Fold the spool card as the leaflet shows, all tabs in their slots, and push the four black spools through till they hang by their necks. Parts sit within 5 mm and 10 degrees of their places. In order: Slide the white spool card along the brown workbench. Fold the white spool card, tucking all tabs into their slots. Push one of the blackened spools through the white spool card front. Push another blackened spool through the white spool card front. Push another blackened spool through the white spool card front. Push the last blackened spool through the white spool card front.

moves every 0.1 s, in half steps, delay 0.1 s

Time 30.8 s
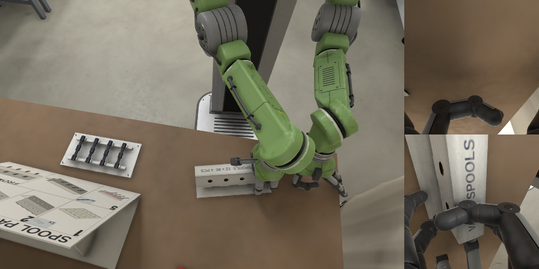C564 R541661308502598519492481598025t519439647i518480597m482519648r482459647e511596367 L572671297502596472599494487126t518599631i518388618m482522597r482603628e588610390

hold
hold
hold
Rt500501500i500500498m500498499r500513499
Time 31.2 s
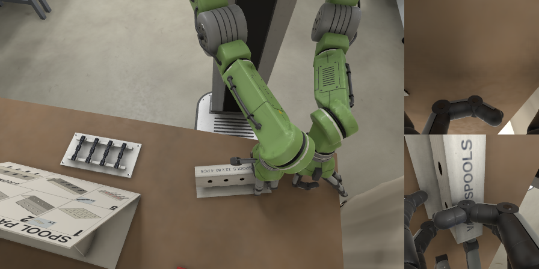C564 R541661308502598519492481598023t519439647i518478599m482517647r482458647e511596367 L572671297502596472599494487126t518599631i518388619m482522597r482603628e587610390

Ri500501497m500498498r500514499
Ri500501496m500497497
Ri500500497m500494497
Rm500492497
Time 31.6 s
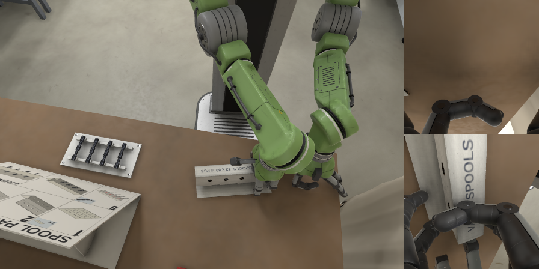C564 R541661308502598519492481598024t519439647i518479595m482519646r482463647e511596367 L572671297502596472599494487126t518599631i518388618m482522597r482603628e588610390

Ri500498501m500489497
hold
hold
hold
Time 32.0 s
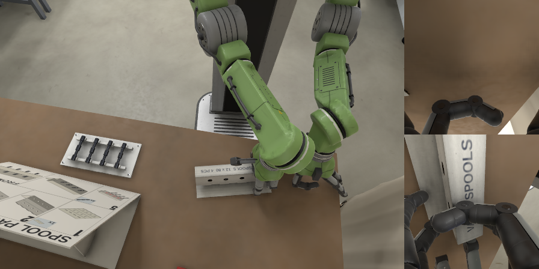C564 R541661308502598519492481598022t519440647i518478595m482518646r482464647e511596367 L572671297502596472599494487126t518599631i518388619m482522597r482603628e588610390

R498502504
R498502508
R498506508
R498510504
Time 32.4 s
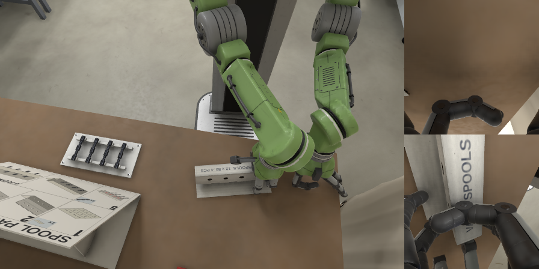C564 R541661309502598519492481598021t519440647i518477595m482516646r482464647e511596368 L572671297502596472599494487126t518599631i518388618m482522597r482603628e588610390

hold
Ri500503505m500502501
Rt500498500i500504509m500503502
Rt500497500i500506512m500503503
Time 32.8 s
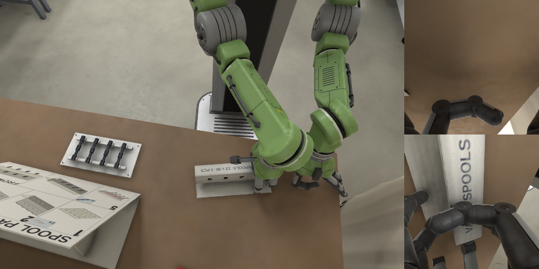C564 R541661309502598519492481598021t519440647i518477595m482517646r482465647e511597368 L572671297503596472599494487126t518599631i518388618m482522597r482603628e587610390

Rt500498500i500506512r500504499
Ri500504509m500496500r500506499
Ri500501503m500491497r500507499
R498506502t500501500i500497496m500488495r500509498
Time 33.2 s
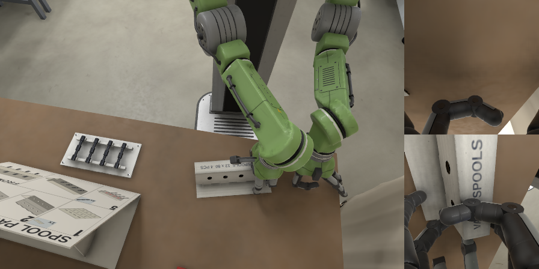C564 R540661309502598519492481598028t519437647i518481604m482522649r482467647e511597368 L572671297502596472599494487126t518599631i518388619m482522597r482603628e588610390

Ri500496494r500510498
Rm500490497r500512498
hold
hold
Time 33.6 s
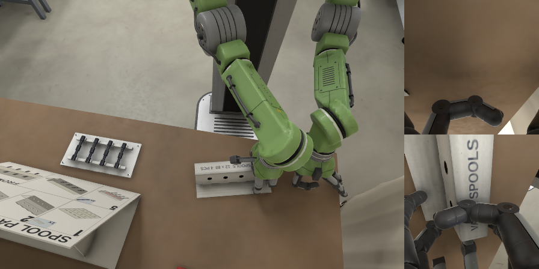C564 R541662309502598519492482598024t519438647i518478599m482520648r482467646e511597368 L572671297502596472599494487126t518599631i518388618m482522597r482603628e587610390

Rt500501500i500499499r500503500
Ri500498498r500503500
Ri500498497r500504500
Rt500501500r500507500
Ri500499498r500509500
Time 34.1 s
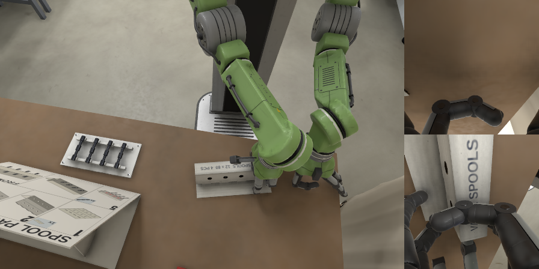C564 R540662309502598519492482598021t519439647i518476596m482519648r482467647e511597368 L572670297502596472599494487126t518599631i518388619m482522597r482603628e587610390

Rr500511499
hold
R498502502
R498496500
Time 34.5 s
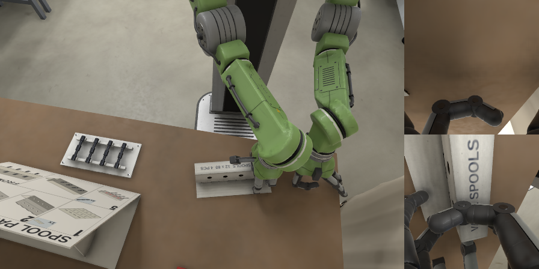C564 R540662309502598519492481598020t519440647i518476595m482519648r482470647e511597368 L572671297502596472599494487126t518599631i518388618m482522597r482603628e587610390

R498492500
hold
Li500516516
hold
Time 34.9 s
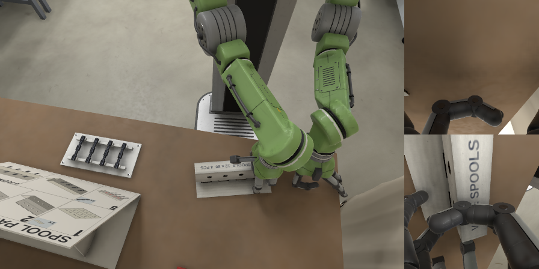C564 R540661309502598519492481598020t519439647i518476595m482520649r482470647e511597368 L572671297502596472599494487126t518599631i518388618m482522597r482603628e588610390

hold
hold
R498496500
R498494502
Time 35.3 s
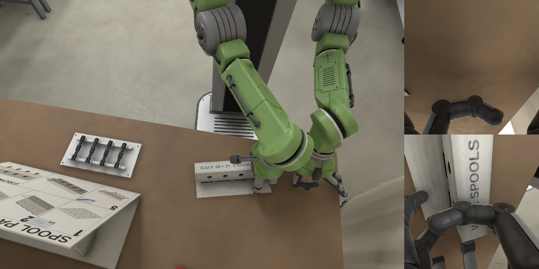C564 R540661309502598519492481598020t519439647i518476595m482520649r482470647e511597368 L572671297502596472599494487126t518599631i518388619m482522597r482603628e588610390

R498494502
hold
hold
Rr500506500
